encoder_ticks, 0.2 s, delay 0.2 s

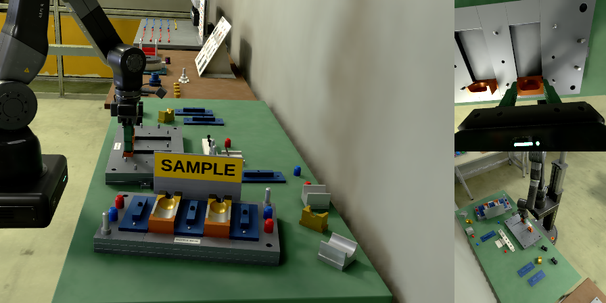R joints -34 25 122 0 33 35, 337 109 927, 0 0 -100, -1 -100 0, 50. Torso joints 487. Base. Camera 423 -1146 1412, 13 92 -37, 99 -12 6
1659,2328,3439,2046,2424,2443,50,487,0,0,2048

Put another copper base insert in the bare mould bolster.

1657,2347,3444,2049,2402,2440,40,487,0,0,2048
